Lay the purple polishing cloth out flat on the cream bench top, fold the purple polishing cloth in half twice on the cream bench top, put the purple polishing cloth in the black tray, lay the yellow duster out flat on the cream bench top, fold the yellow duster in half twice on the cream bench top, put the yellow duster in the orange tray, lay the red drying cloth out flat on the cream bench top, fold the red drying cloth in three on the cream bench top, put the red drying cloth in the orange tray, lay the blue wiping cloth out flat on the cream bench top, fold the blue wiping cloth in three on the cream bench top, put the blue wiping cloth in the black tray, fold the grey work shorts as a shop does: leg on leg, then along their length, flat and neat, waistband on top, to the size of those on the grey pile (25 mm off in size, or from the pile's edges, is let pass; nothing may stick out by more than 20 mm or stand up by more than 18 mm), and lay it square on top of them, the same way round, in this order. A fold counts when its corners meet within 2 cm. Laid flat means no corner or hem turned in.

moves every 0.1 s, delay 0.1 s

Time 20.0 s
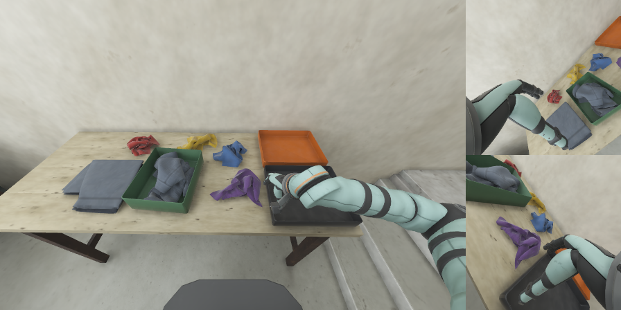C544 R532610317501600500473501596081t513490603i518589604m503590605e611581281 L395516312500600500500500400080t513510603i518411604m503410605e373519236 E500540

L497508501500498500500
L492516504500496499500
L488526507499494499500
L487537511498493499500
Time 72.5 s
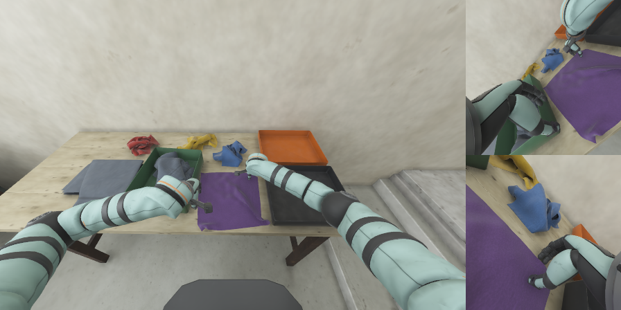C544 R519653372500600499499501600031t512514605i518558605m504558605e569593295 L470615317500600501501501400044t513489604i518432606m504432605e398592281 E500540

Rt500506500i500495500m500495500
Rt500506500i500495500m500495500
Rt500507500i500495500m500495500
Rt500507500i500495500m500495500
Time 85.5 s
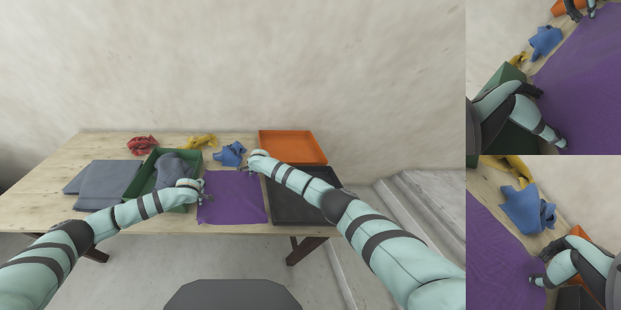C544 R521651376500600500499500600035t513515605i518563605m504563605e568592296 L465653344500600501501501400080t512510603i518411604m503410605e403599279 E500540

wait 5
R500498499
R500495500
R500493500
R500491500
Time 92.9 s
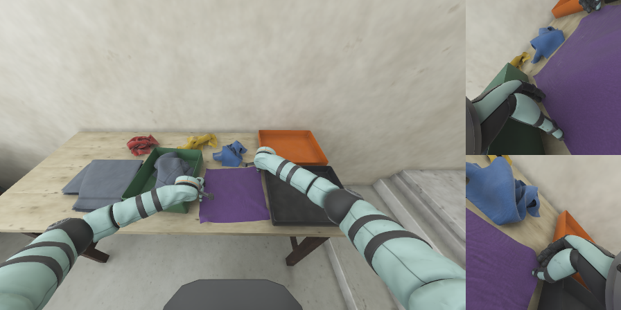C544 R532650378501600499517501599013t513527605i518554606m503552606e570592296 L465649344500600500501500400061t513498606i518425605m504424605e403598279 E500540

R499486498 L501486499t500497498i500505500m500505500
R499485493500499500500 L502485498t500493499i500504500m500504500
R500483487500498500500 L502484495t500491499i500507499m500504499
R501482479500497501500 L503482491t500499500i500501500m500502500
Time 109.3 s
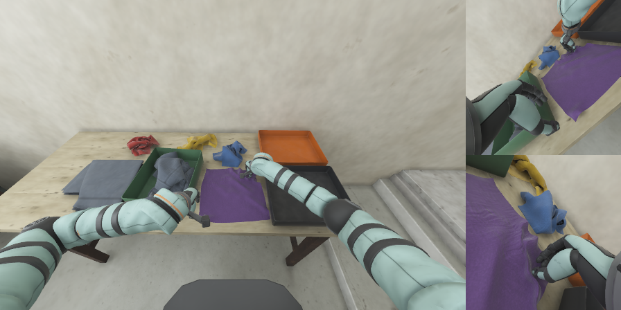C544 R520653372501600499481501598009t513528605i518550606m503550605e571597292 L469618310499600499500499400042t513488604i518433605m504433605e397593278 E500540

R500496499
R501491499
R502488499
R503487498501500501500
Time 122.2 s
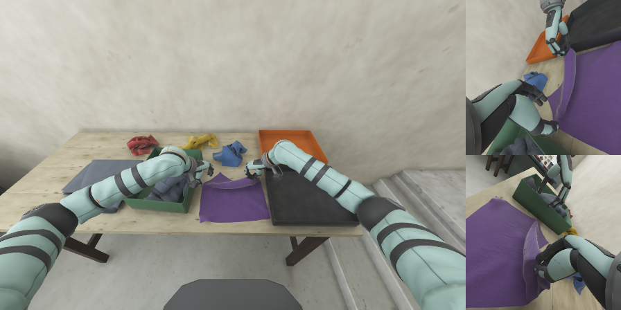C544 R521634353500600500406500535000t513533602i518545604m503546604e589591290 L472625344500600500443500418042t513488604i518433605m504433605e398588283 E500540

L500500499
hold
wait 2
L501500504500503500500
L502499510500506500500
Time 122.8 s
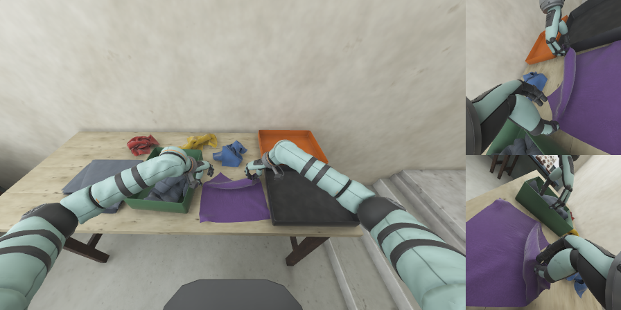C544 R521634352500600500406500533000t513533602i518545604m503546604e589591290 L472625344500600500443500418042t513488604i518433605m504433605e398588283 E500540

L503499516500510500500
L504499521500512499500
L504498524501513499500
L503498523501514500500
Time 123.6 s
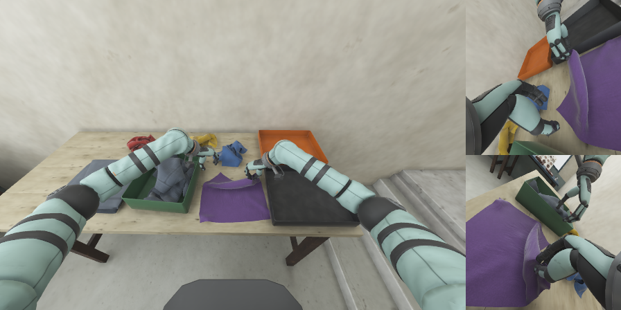C544 R521634352500600500406500533000t513533602i518545604m503546604e589591290 L475624362500600500418500443042t513488604i518433605m504433605e409582294 E500540

L503498517501511500500
L502499511501507500500
L501499505501503500500
L500500500501501500500
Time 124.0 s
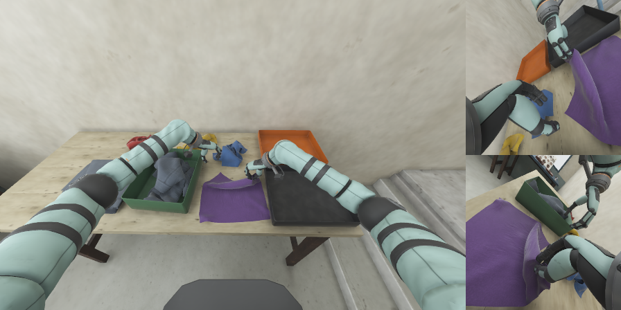C544 R521634352500600500406500533000t513533602i518545604m503546604e589591290 L476623370501600500410500457042t513488604i518433605m504433605e418580299 E500540

L499501499
hold
hold
hold
R500500500500503500500 L499500497500499500500
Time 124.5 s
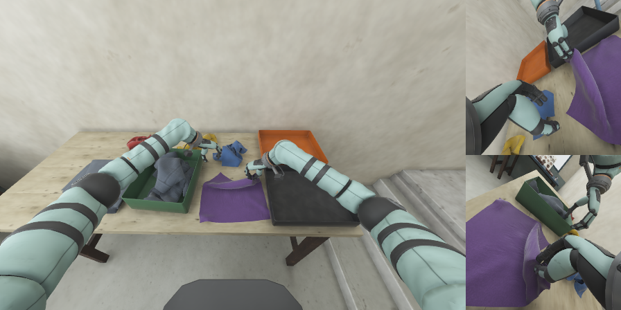C544 R521634352500600500406500533000t513533602i518545604m503546604e589591290 L476623370501600500409501458042t513488604i518433605m504433605e419580299 E500540

R500499501500508500500 L498499494500497500500
R499499501500513500500 L497498491500495500500
R498499502500516500500 L496498489500494500500
R498499503500517500500 L495498488500494500500
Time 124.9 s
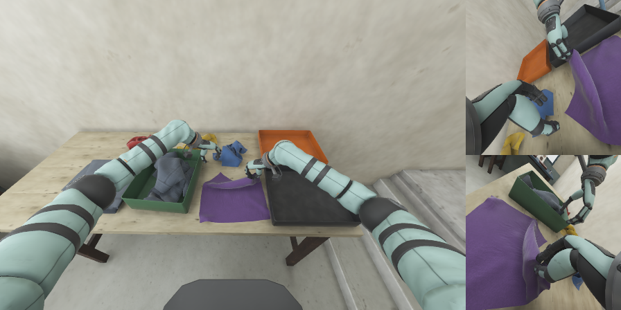C544 R521634353500600500410500544000t513533602i518545604m503546604e590591289 L476622368501600500411501454042t513488604i518433605m504433605e415580298 E500540

R498499503501518500500 L495498488500494500500
R498498503501517500500 L496499488500494500500
R499498503500517500500 L496499488500494500500
R499498503500518500500 L496498489500494500500
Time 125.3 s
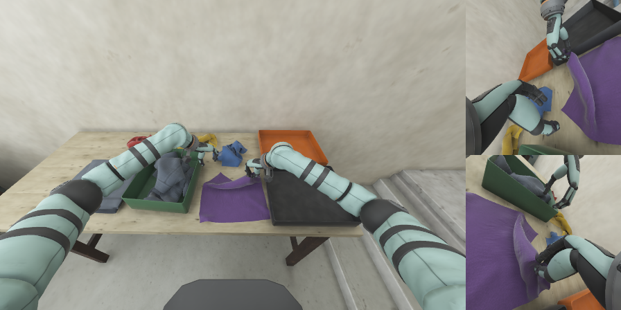C544 R520633355500600500425500566000t513533602i518545604m503546604e590592289 L474621363500600501416501445042t513488604i518433605m504433605e409581294 E500540

R498498503500518500500 L496498489499494500500
R498498503500517500500 L496498489499494500500
R499498503501517500500 L497498488500494500500
R499498503501518499500 L497497488500494500500
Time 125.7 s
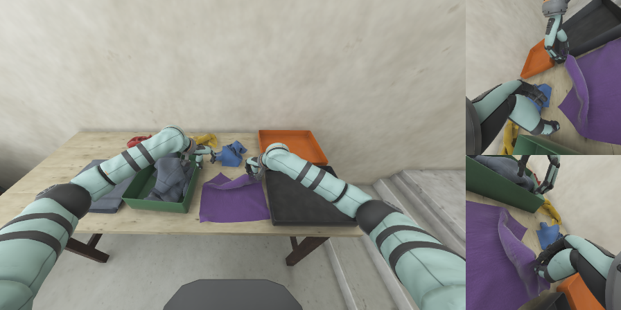C544 R519632356500600499448500586000t513533602i518545604m503546604e587594289 L472620358500600500423500437042t513488604i518433605m504433605e402581291 E500540

R499499503500518499500 L497497488500494500500
R498499503500517500500 L496498489500494500500
R499498503500517500500 L496498489500494500500
R499498503500518499500 L496498488499493500500
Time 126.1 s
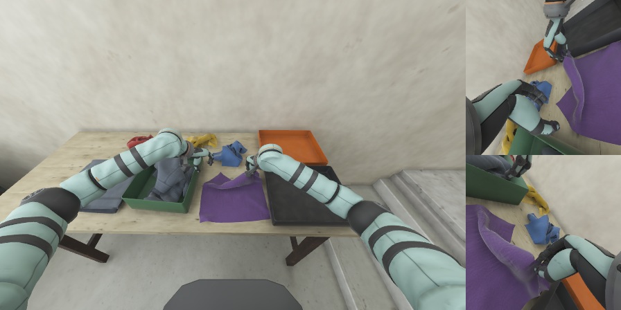C544 R519631358500600499470501595000t513533602i518545604m503546604e584595290 L470619354500600501428501430042t513488604i518433605m504433605e399580289 E500540

R499499503501517499500 L496498488499493500500
R497501500501516500500 L496499486500494501500
R496504496500515500500 L497500483500493501500
R495507492500514499500 L498500480500492500500
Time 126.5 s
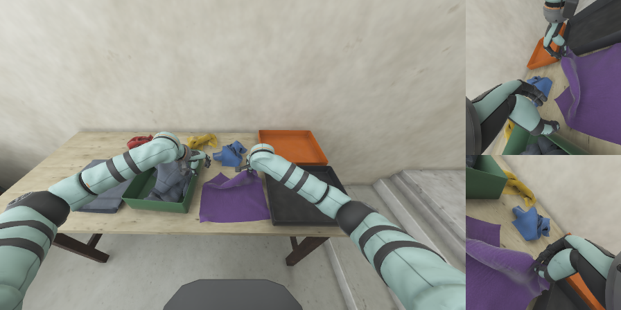C544 R518630359500600500496500600000t513533602i518545604m503546604e578597290 L469618349500600501436500423042t513488604i518433605m504433605e395580286 E500540

R494508490500514500500 L498500478500492500500
R493509489500513500500 L498500477500492500500
R493510489500513500500 L498500477499491500500
R493509489500513499500 L499500478499491500500
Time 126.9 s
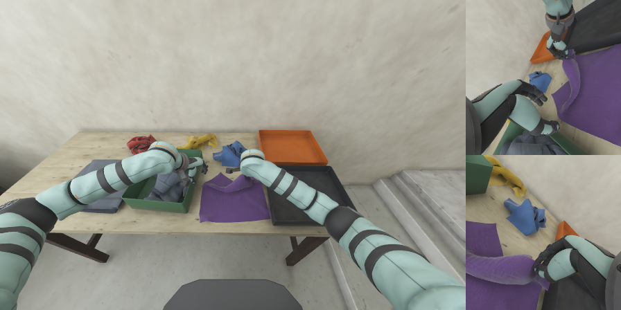C544 R515634356500600499518501598000t513533602i518545604m503546604e571602288 L467617340500600501446501416042t513488604i518433605m504433605e391580282 E500540

R493508489500513499500 L499501478500492500500
R494509489500513500500e484507494 L498501478500492500500
R494509489501512500500 L497501478500492500500
R494511489500511500500 L498501480500493500500
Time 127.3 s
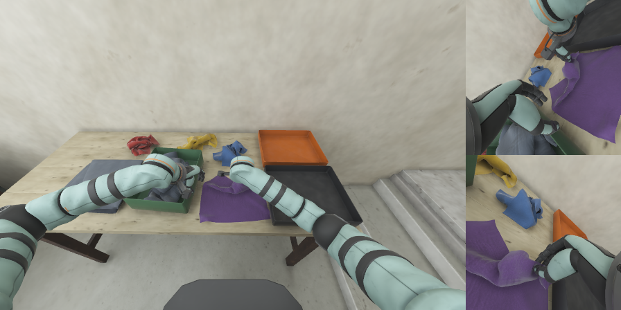C544 R512637351500600499537501593000t513533602i518545604m503546604e563606285 L467617330500600501458501409042t513488604i518433605m504433605e389581279 E500540

R496514490500509500500 L499501483499494501500
R496517492 L500501488
R496520494 L501501492500499500500
R498517495 L501501495
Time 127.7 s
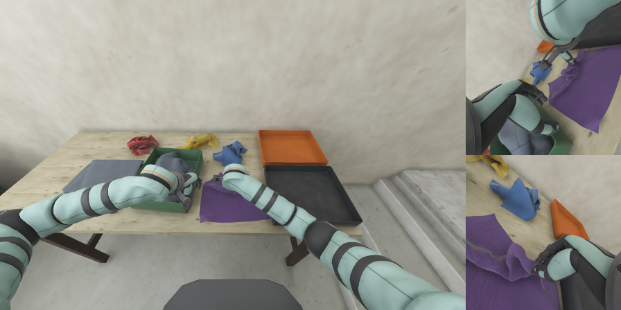C544 R510643347500600500549500587000t513533602i518545604m503546604e558609282 L466617323499600500466500406042t513488604i518433605m504433605e388582277 E500540

R500512495500500500500 L501500496
R500506497
hold
L501501499
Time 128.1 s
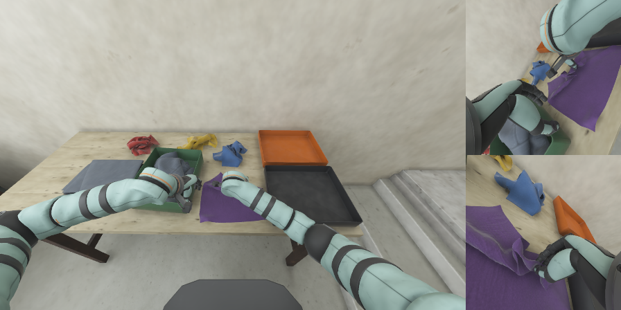C544 R509649346500600500549500587000t513533602i518545604m503546604e558610281 L466617322500600501466500406042t513488604i518433605m504433605e387582276 E500540

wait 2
Rt500497501i499503501m500504501
Rt500488502i500512502m500512502
Rt500482502i500519501m500517501
Rt500484501m500514500
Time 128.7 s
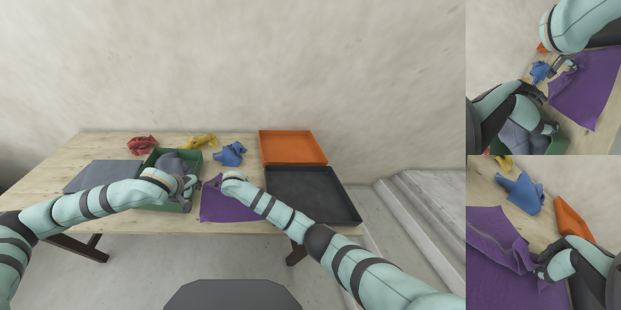C544 R509649346500600499549501587014t513527604i518552605m503554606e558610281 L466618322500600500466500406042t513488604i518433605m504433605e387582276 E500540

hold
hold
hold
hold
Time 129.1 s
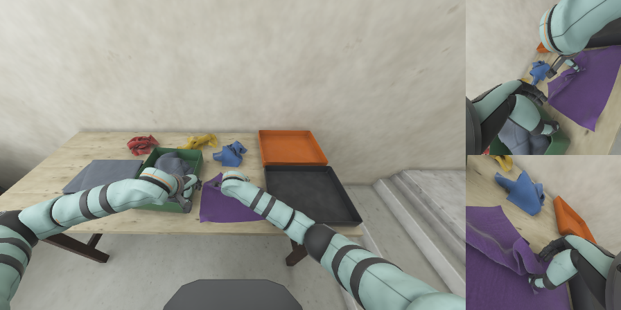C544 R509649346500600499549501587038t513514604i518564605m503565605e558610281 L466617322500600500466500406042t513488604i518433605m504433605e387582276 E500540

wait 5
R501499499
R501496499
R501493498
R501490498e500499502
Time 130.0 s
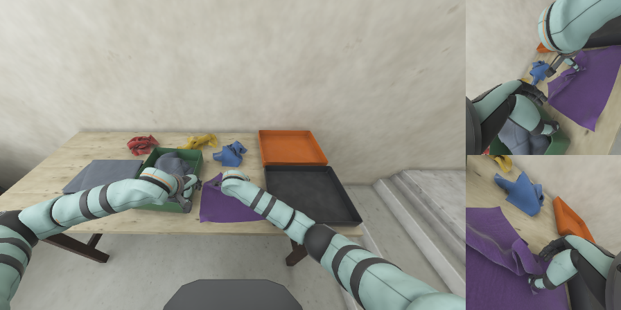C544 R509647346500600500549501587038t513514604i518564605m503565605e558610281 L466618322500600500466500406042t513488604i518433605m504433605e387582276 E500540

R500489497
R500488497
R502487495500499500500
R504487492500497500500
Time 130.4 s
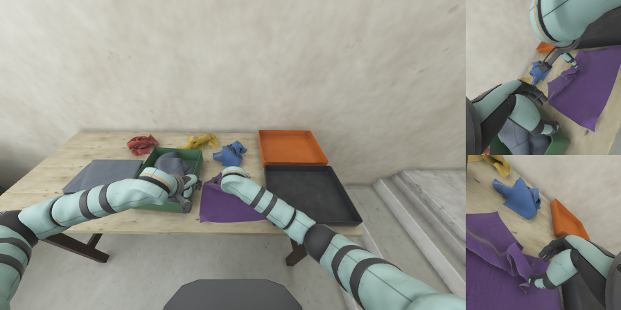C544 R509642345500600500548501588038t513514604i518564605m503565605e558610281 L466617322500600500466500406042t513488604i518433605m504433605e387582276 E500540

R508486488500493500500
R513484484500490499500e520504494
R514484482500489499500
R514484483499488500500
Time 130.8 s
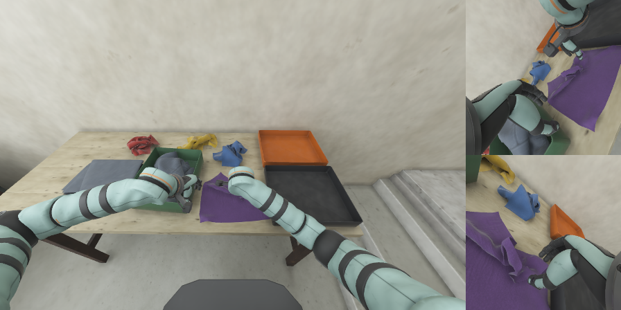C544 R514635339500600500538500593038t513514604i518565605m503565605e563612278 L466617322500600500466500406042t513488604i518433605m504433605e387582276 E500540

R515484483499488500500
R515484483500489500500
R512487486500491500500
R508491489499493499500
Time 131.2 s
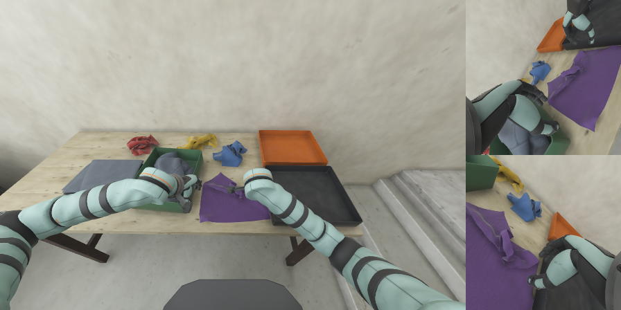C544 R520627332500600500521500598038t513514604i518565605m503565605e573614274 L466617322500600500466500406042t513488604i518433605m504433605e387582276 E500540

R504496494
hold
hold
R498504501500502501500t500504500i500498500m500497500
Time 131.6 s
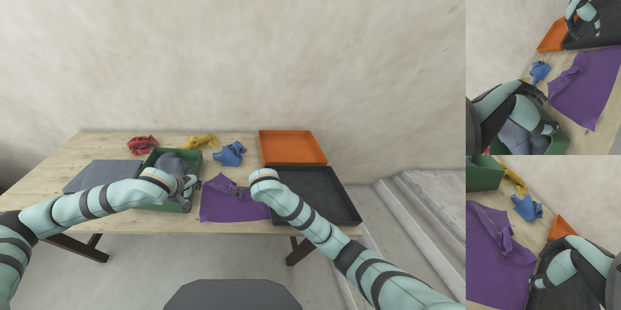C544 R521625330501600499517501599038t513514604i518565605m503565605e575614273 L466617322500600500466500406042t513488604i518433605m504433605e387582276 E500540

R495509502499504501500t500506500i500495500m500495500
R492514502498506501500m500495500
R489517503498507501500t500504500i500495500m500496500e488501502
R488519504498508501500t500503500i500498500m500499500
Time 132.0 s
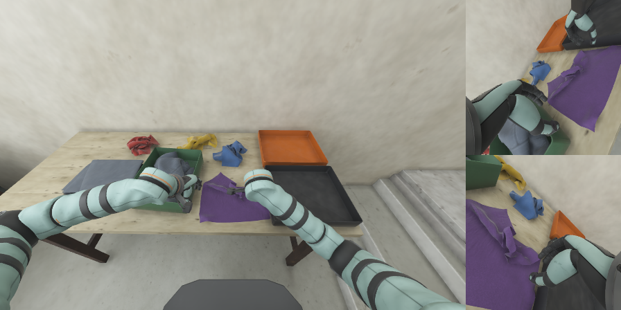C544 R518630331499600497524503597028t513519604i518560605m503560605e572615273 L466617322499600500466500406042t513488604i518433605m504433605e387582277 E500540

R489519504498508501500t500501500i500499500m500498500
R489518505498508501500t500502500i500498500
R488518505498508501500t500499500i500499500m500499500
R488518505498508501500t500499500
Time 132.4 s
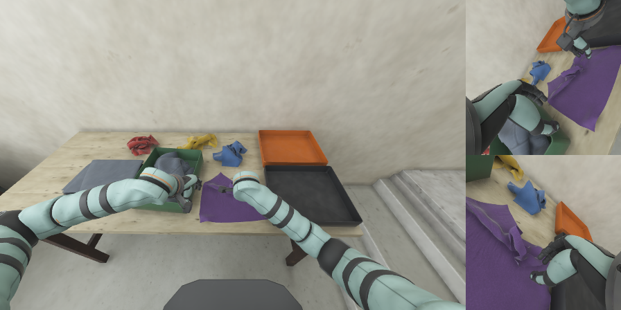C544 R513638334498600493535507593024t513521604i518558605m503558605e566615274 L466617322499600500466500406042t513488604i518433605m504433605e387582277 E500540

R489517504498507502500t500499500
R492514503498506502500e491497504
R495510502499504501500
R498506500500502500500
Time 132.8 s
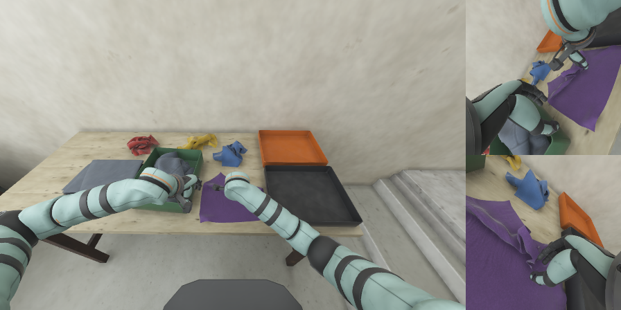C544 R509645335495599490545511589025t513520604i518557605m503558605e560615275 L466618322499600500466500406042t513488604i518433605m504433605e387582276 E500540

hold
hold
hold
R501505500
R501509500
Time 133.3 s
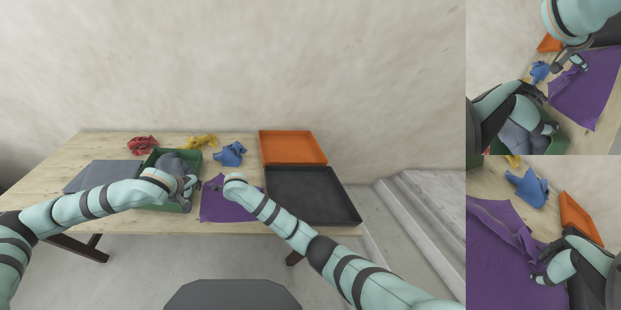C544 R508646336495599490546511588025t513520604i518557605m503558605e559614275 L466618322500600500466500406042t513488604i518433605m504433605e387582276 E500540

R501511499
R502511499
R502511499
R502510499
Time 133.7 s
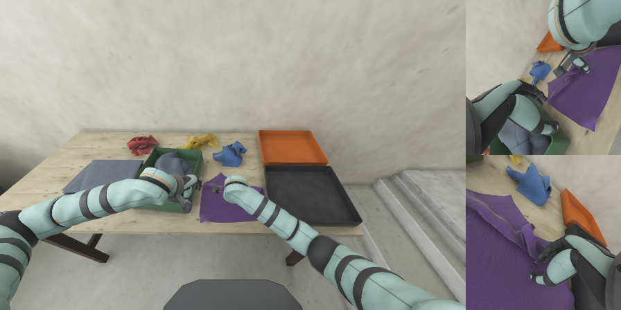C544 R509650336495599490546511588025t513520604i518557605m503558605e560615275 L466618322500600500466500406042t513488604i518433605m504433605e387582276 E500540

R501506500
Ri500501500
Ri500502501
hold
Ri500503501
hold
R501502499
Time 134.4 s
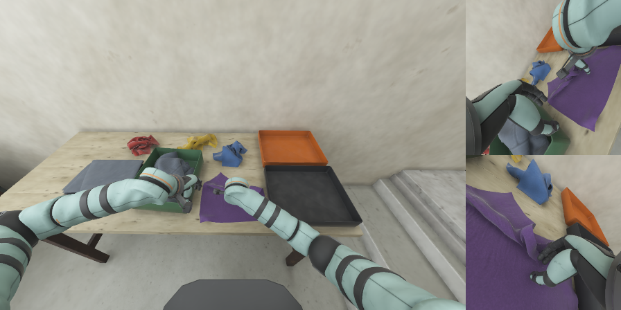C544 R509652336495599491546511588024t513520604i518556605m503558605e561614275 L466618322500600500466500406042t513488604i518433605m504433605e387582277 E500540

Ri500504501
R501501499
hold
Ri500504501
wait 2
Rt500505500i500495500m500495500
Ri500494500
Rt500505500i500494500m500495500
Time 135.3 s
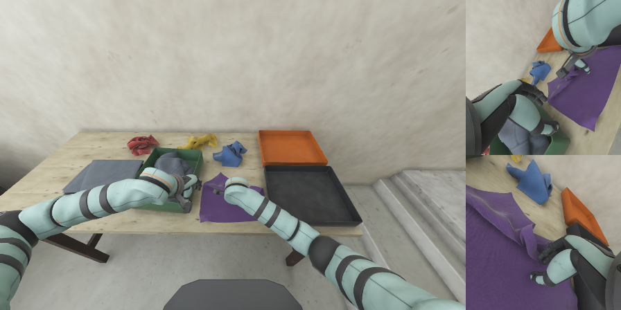C544 R509651336495599491546511588020t513523605i518555606m503556605e561615275 L466618322500600500466500406042t513488604i518433605m504433605e387582277 E500540

R500501499t500504500i500495500m500495500
Rt500504500m500495500
Rt500501500m500499500
Rt500505498i500495498m500498499
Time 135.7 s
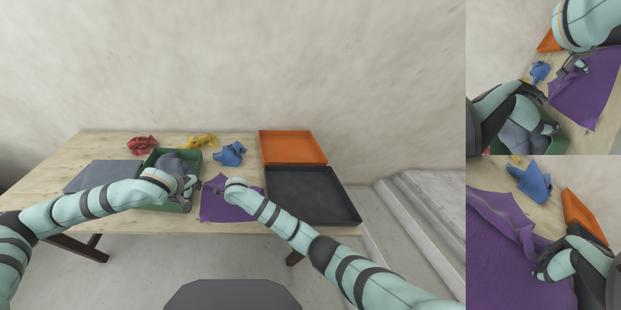C544 R509652336495599490546511588010t513527605i518550606m503550605e561615275 L466618322500600500466500406042t513488604i518433605m504433605e387582276 E500540

Rt500502500i500499500m500499500
Rt500502500i500498500m500499500
Rt500505499i500497499m500498499
R501501499t500500501i500501500m500500501
Rm500501500
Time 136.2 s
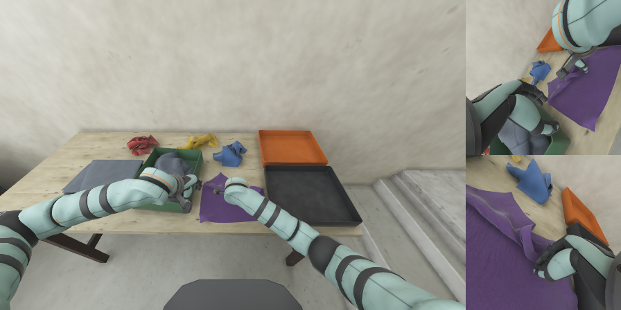C544 R509652336495599490546511588002t513532604i518545605m503548605e561615275 L466618322500600500466500406042t513488604i518433605m504433605e387582276 E500540

Rt500498501i500503501
R500501499t500499500
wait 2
Ri500501500
Rt500506500i500495500m500496500
hold
Rt500506500i500494500m500496500
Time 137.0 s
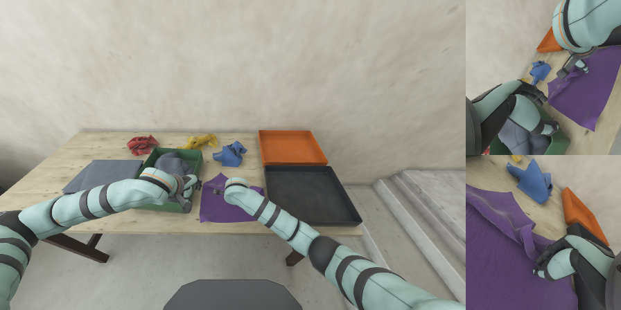C544 R509652336495599490546511588004t513531605i518547606m503548605e561615275 L466618322500600500466500406042t513488604i518433605m504433605e387582276 E500540

Rt500506500i500494499m500495500
Rt500506499i500494498
Rt500506499m500495500
Rm500495500
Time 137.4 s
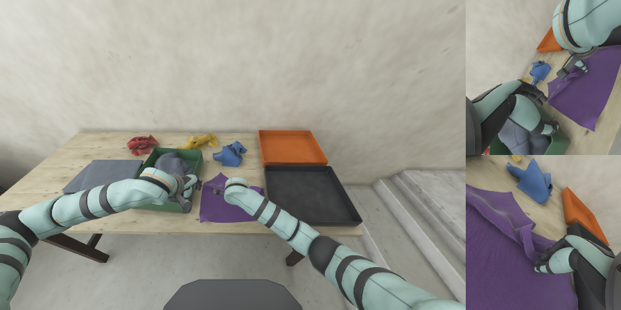C544 R509652336495599490546511588000t512535606i518541605m503542605e561615275 L466618322500600500466500406042t513488604i518433605m504433605e387582276 E500540

Rt501510497i499496498m500499499
Rt502515495i499493497m501498498
Rt503518494i498491496m501497497
Rm500496498
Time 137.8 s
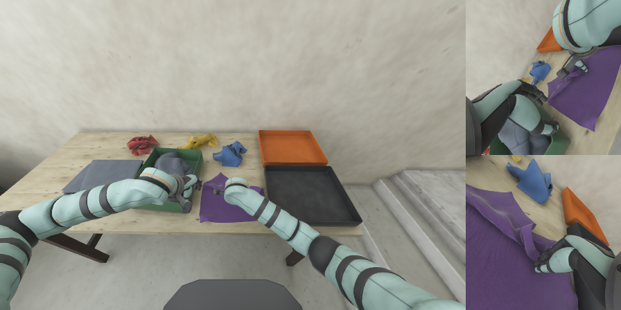C544 R509652336495599490546511588000t511536605i518540605m503541605e561615275 L466618322500600500466500406042t513488604i518433605m504433605e387582276 E500540

Rm500496498
hold
hold
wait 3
R501495500
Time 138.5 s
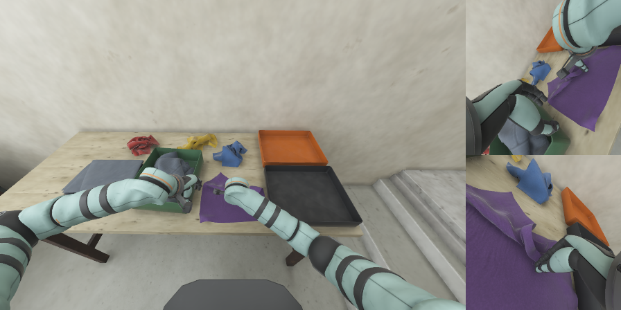C544 R509652336495599490546511588000t510536605i515541605m503542605e561615275 L466618322500600500466500406042t513488604i518433605m504433605e387582276 E500540

R502490500501500499500
R501488499502500499500
R501488499503500499500
R502488500
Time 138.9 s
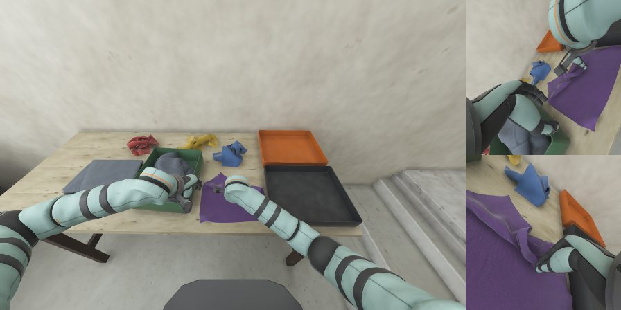C544 R509648336496600492546509588000t510536605i515541605m503542605e560615275 L466618322500600500466500406042t513488604i518433605m504433605e387582276 E500540

R502490500502501499500
R501494499t503501499i502501500m500501500
R500498499500500499500m500501500
Ri502500500m500499500
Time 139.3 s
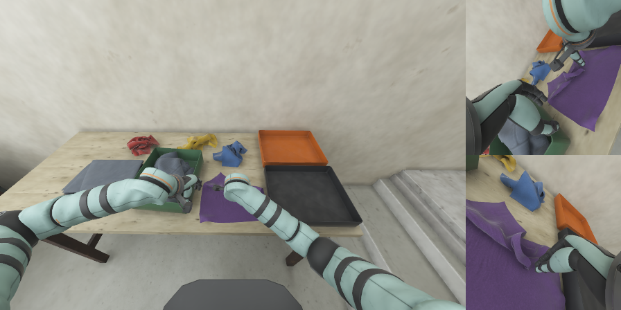C544 R510644336497600495547506588000t510536605i516542605m503542605e559615274 L466618322500600500466500406042t513488604i518433605m504433605e387582276 E500540

Rt502509497i500494498m500497499
Rt502511497i500493498
Rt502509497i500494498
Rt502506498i500496499
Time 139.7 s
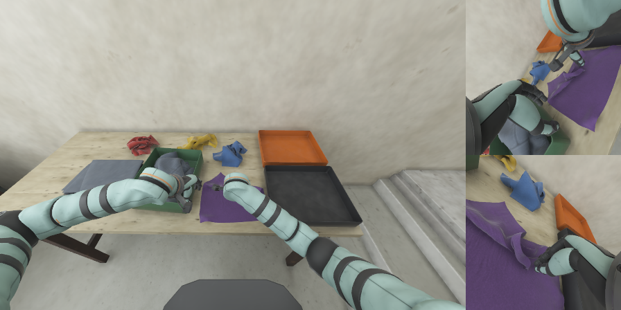C544 R510643336498600494546506588000t511537605i518542605m503542605e559615274 L466618322500600500466500406042t513488604i518433605m504433605e387582276 E500540

Rt502501500i499499500m500499500
Rt502501500i499501500m501500500
Rt501503499i499499500
Rt501503499
Rt502504498m500499499
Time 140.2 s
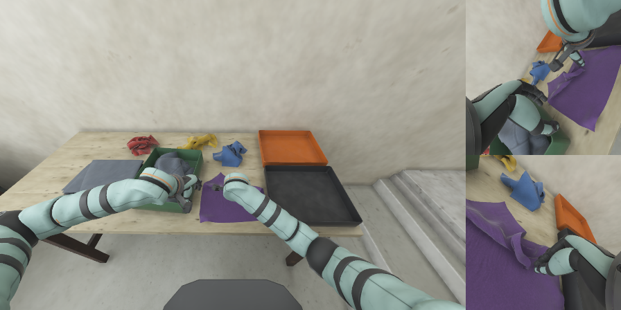C544 R510643336498600494546506588000t511535605i517542605m504542606e559615274 L466618322500600500466500406042t513488604i518433605m504433605e387582276 E500540

Rt502507498i500496499m500498499
Rt502506498i500497499m500499499
R499501500501502500500t501498500i500504501m499506501
R498500501501504500500t501486500i501515501m499514500
R497500503501506499500t501481500i501519500m500517500
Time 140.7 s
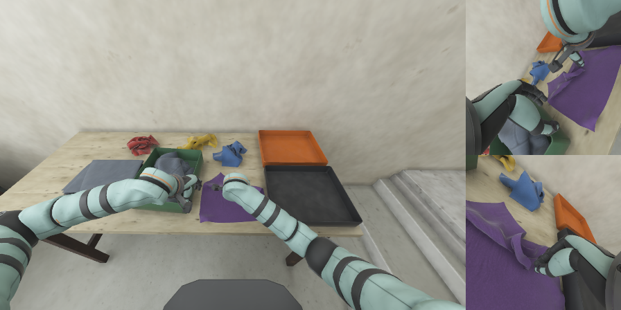C544 R509643337498600495548506587000t512534605i518544606m503545606e558615274 L466618322499600500466500406042t513488604i518433605m504433605e387582276 E500540

R497500504502507499500t501483500i500516499m500515500
R497500503502507499500i499510499
R496500503502508499500
R496500504502508499500
